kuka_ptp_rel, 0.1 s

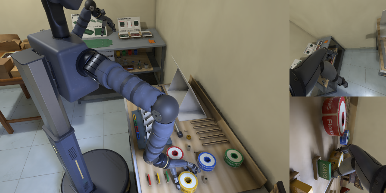R joints 32 89 -122 102 -32 -69 111, 151 -654 34, -12 -73 -67, 99 -17 0, 83, tips 16 0 126, 28 97 127, 1 99 129, -14 119 117, -31 111 98. L joints 52 39 -13 115 46 -115 28, 528 296 421, 0 0 -100, -100 0 0, 96, tips 15 12 123, 21 -106 124, 4 -106 125, -13 -107 122, -28 -104 102. Torso joints 788. Base. Camera -305 -808 891, 58 53 -62, 67 -75 -1

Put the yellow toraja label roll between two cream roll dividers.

R: PTP_REL {A1 0.15, A2 0.64, A3 0.21, A4 0.66, A5 -0.10, A6 0.11, A7 -0.44}
R: GRIP(67.8)
L: PTP_REL {A1 -0.05, A2 0.04, A3 0.07, A4 0.03, A5 0.04, A6 0.01, A7 -0.02}
